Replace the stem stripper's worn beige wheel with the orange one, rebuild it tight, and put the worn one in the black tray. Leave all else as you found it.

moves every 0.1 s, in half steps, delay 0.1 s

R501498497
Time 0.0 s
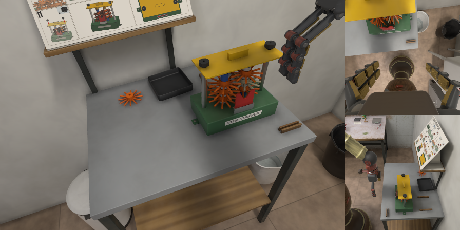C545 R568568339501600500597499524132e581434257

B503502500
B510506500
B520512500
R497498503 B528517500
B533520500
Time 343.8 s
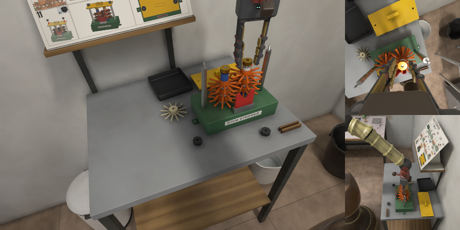C545 R547587386500600500599500511039e560452304

R502496499500378500500
R501498497500378500500
R501496497500378500500
R501496497502376499500
R501496497502376499500
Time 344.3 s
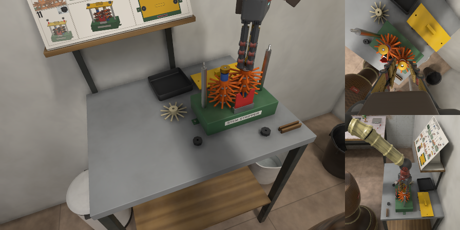C545 R546587387500600500536500593039e560452304

R501496497500378500500
R502496499500378500500
R502498499500378500500
R502498499500386500479
R501496497500426500500
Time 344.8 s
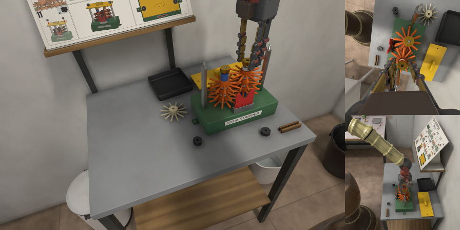C545 R546587387500600500434499575039e560452304

hold
hold
hold
hold
hold
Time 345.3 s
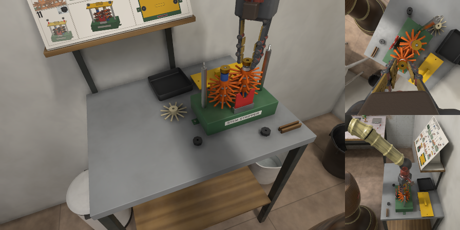C545 R545587387500600500419499559028e560452304

hold
hold
hold
hold
hold
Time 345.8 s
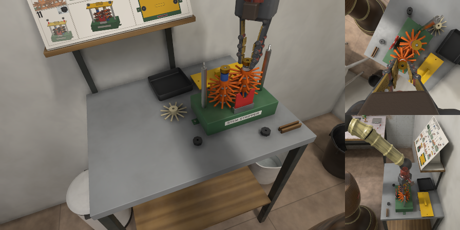C545 R545587387500600500419500559026e559452304

R502496499502508499500
R501496497502548499500
R501496497500592500500
R502496499501616502500
R500496500501622502500
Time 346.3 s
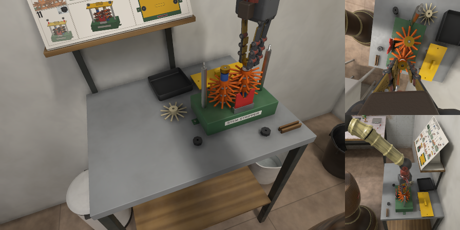C545 R546587387500600501451500587026e559452304

R500496500501622502500
R500496500500622500500
R500496500500622500500
R502496499501624502500
R502496499503624501500
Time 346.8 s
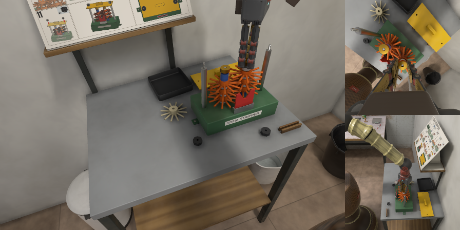C545 R547587386501600500555500584026e559452304

R502496499502622499500
R502496499500622500500
R500496500501622502500
R502496499500622500500
R502496499500622500500
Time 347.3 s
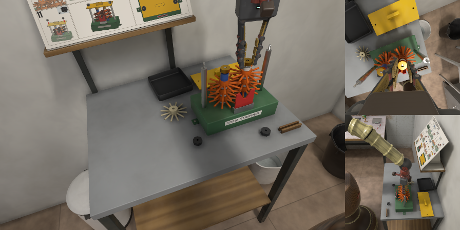C545 R547587385500600500600500490026e559452304

R502496499502622499500
R502496499502622499500
R502496499500624500500
R502496499500624500500
R502496499500622500500
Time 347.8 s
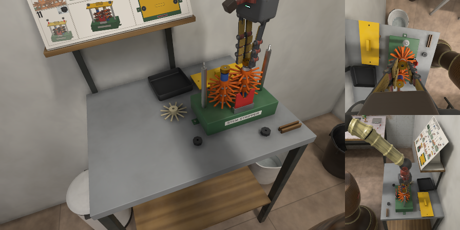C545 R546587385500600499537499407026e559452304

R502496499500622500500
R504496499500622500500
R504496499500622500500
R504496499500622500500
R504496499500614500514
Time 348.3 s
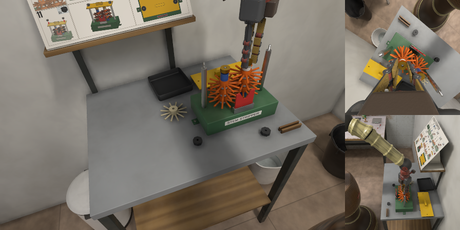C545 R545587385499600500435499424026e560452304

R504496499500574500512
R502496499500530500500
hold
hold
R503496497
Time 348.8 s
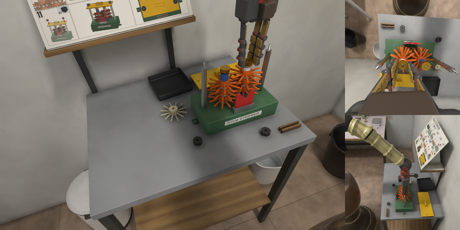C545 R545587386499600500409499459033e560452304

hold
hold
hold
hold
R501498497500452500500
R501496497500404500500
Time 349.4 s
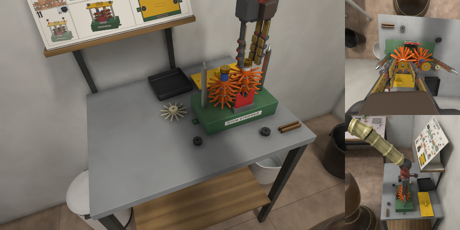C545 R545587386499600500410499457038e560452304

R501496497502380499500
R499496498502378499500
R501498497500378500500
R501498497500378500500
R502498499500378500500
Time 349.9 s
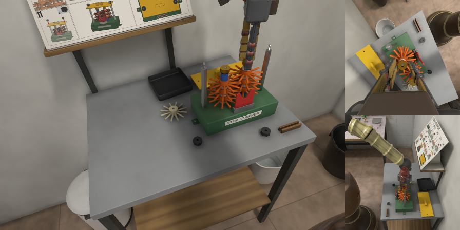C545 R546587385500600500493500400038e559452304

R501496497500376500500
R501496497500378500500
R501496497500378500500
R501496497500378500500
R502498499500378500500
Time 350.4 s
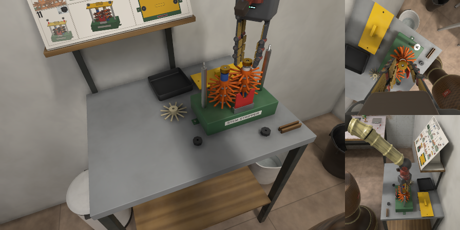C545 R546587385500600500586500448038e560452304

R502498499500378500500
R504498499502378499500
R503496497502378499500
R503496497500378500500
R501496497499378498500
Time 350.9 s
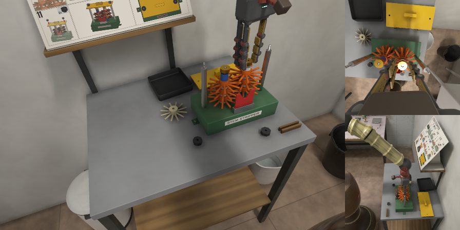C545 R547587386500600501585499552038e560452304

R500496500500378500500
R500496500500378500500
R502496499500378500500
R501496497502376499500
R501496497502378499500
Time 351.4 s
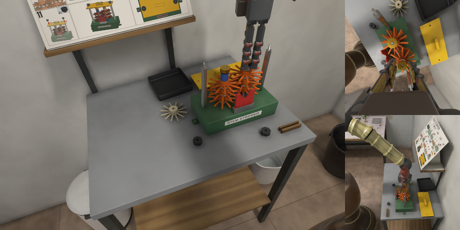C545 R546587387500600500493500600038e559452304

R501498497500378500500
R502498499500386500479
R502498499500426500500
R502496499500470500500
hold
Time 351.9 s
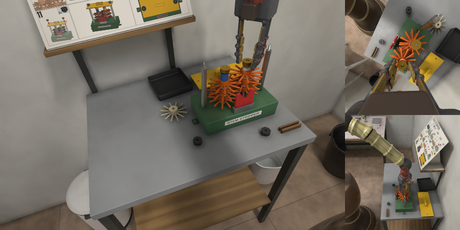C545 R545587387500600501419500559038e559452304

R501496497
hold
hold
hold
hold
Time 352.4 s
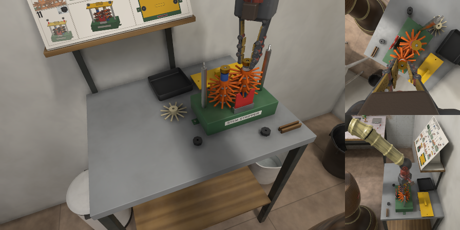C545 R545587387500600501419500559027e559452304

hold
R501498497501508502500
R503498497501548502500
R503498497500594500500
R503498497500618500500
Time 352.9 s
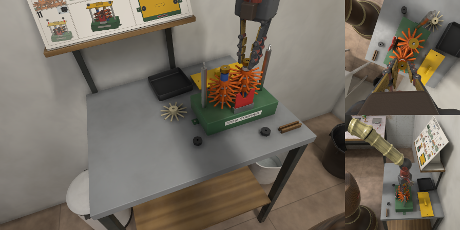C545 R545587387500600501434499575026e559452304

R501498497500622500500
R501498497500622500500
R501498497501622502500
R501498497501622502500
R501498497501622502500
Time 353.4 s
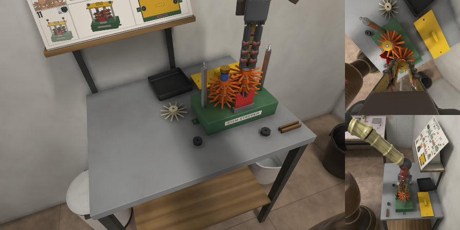C545 R546587387500600501535499593026e559452304

R501498497500622500500
R501498497500622500500
R501498497501622502500
R499498498501624502500
R499498498501624502500
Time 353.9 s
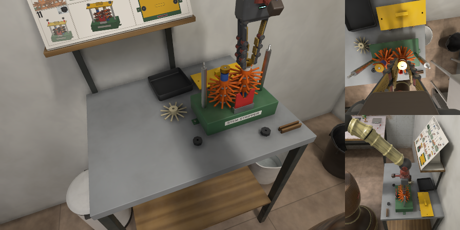C545 R547587386501600500599499512026e559452304

R499498498501622502500
R499498498501622502500
R499498498501622502500
R500498500501622502500
R500498500501622502500
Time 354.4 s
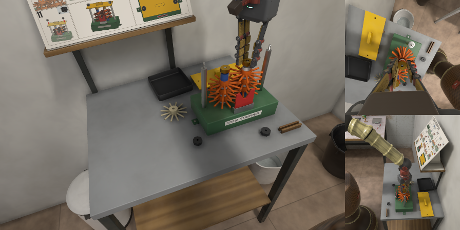C545 R546587385501600499556499417026e559452304

R500498500501624502500
R500498500501624502500
R500498500501622502500
R502498499500622500500
R502498499500622500500
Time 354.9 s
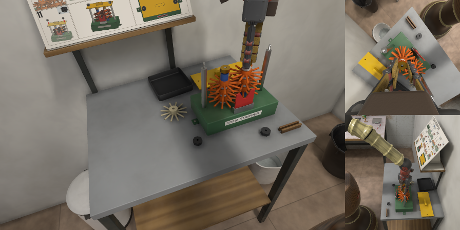C545 R545587385499600499453499412026e559453304

R502498499502614499515
R502498499502574499512
R502498499500530500500
hold
R502498499
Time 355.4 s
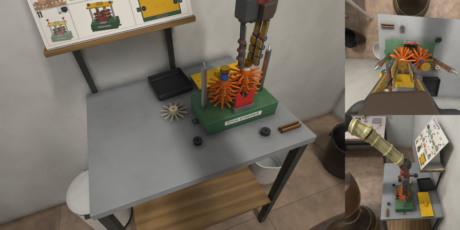C545 R545588386499600500409499459033e559453304

hold
hold
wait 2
R501496497500452500500
R501496497500404500500
R503496497500380500500
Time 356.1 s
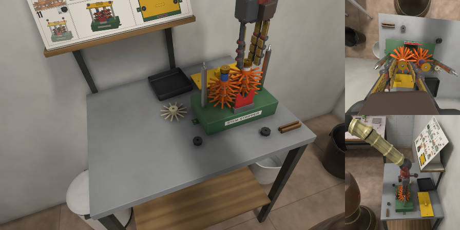C545 R545588386499600500414499449038e559453304

R504498499500378500500
R502498499500378500500
R501496497500378500500
R501496497501378502500
R501496497500376500500
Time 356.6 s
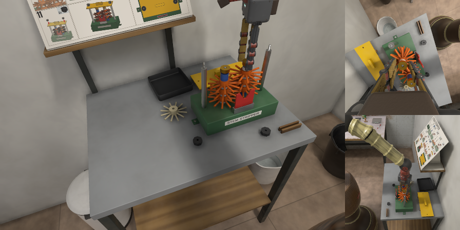C545 R546588385500600500504499400038e559453304

R501496497500378500500
R501496497500378500500
R501496497500378500500
R501498497500378500500
R501498497500378500500
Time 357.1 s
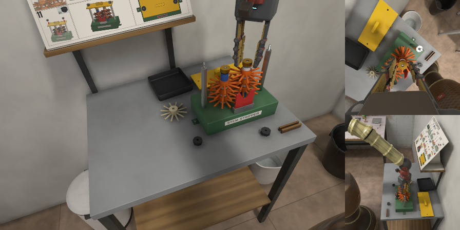C545 R546587385500600500591500458038e559452304

R502498499500378500500
R502496499500378500500
R502496499502378499500
R502498499502378499500
R501498497500378500500
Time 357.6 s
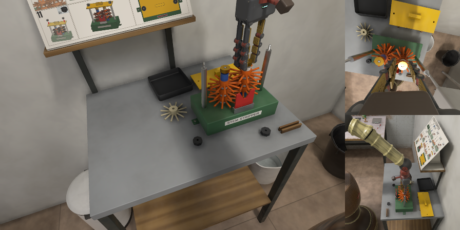C545 R546587386500600500579499561038e559452304

R503498497500378500500
R504496499500378500500
R504496499500378500500
R501496497500376500500
R501498497502376499500
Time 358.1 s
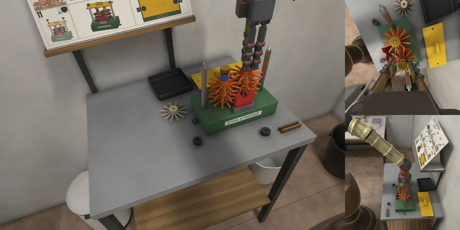C545 R546588387500600500483500598038e560453304

R501498497502386499479
R501496497500428500500
R501496497500470500500
hold
hold
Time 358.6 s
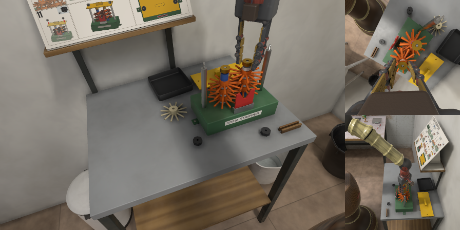C545 R545588386500600501419499559037e559452304

hold
hold
hold
hold
hold
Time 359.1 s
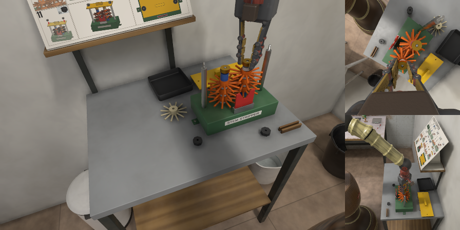C545 R545588387500600501419499558026e559452304

R501496497500508500500
R501496497500550500500
R501496497500594500500
R502496499501618502500
R502496499501622502500
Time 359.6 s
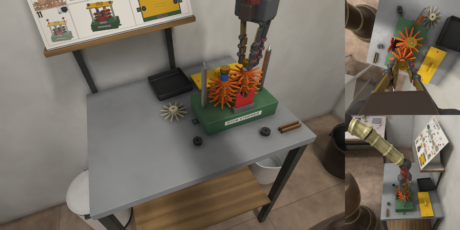C545 R545588387500600501442499582026e559452304

R501496497499622503500
R501496497500622500500
R501496497500622500500
R501496497500622500500
R501496497501622502500
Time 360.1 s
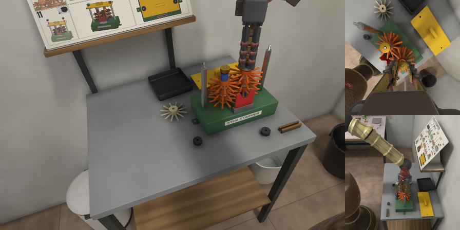C545 R546588387501600501545499589026e559452304

R501496497501622502500
R501496497501622502500
R501496497500622500500
R501496497500624500500
R502496499501624502500
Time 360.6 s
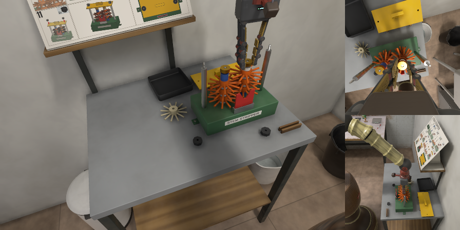C545 R547588386501600500600499501026e559453304

R500496500501622502500
R500496500501622502500
R500496500501622502500
R502496499500622500500
R502496499500622500500
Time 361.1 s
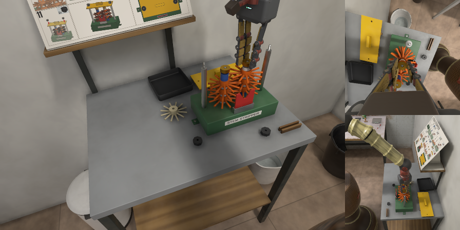C545 R546588385500600499547499412026e559453304

R502496499500622500500
R502496499500624500500
R502496499500624500500
R502496499500622500500
R502496499500614500514
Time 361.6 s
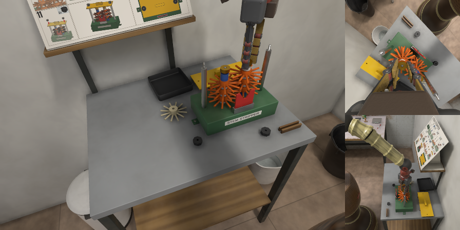C545 R545588385499600499443499418026e559453304

R502496499500574500512
R502496499502530499500
hold
hold
hold
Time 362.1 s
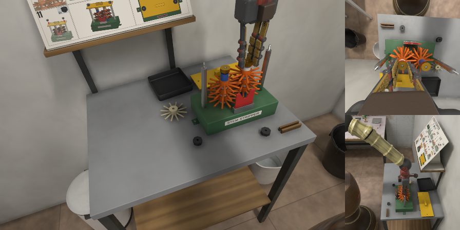C545 R545588386500600501408500460029e559453304

hold
hold
hold
hold
R503498497500452500500
R503498497500404500500
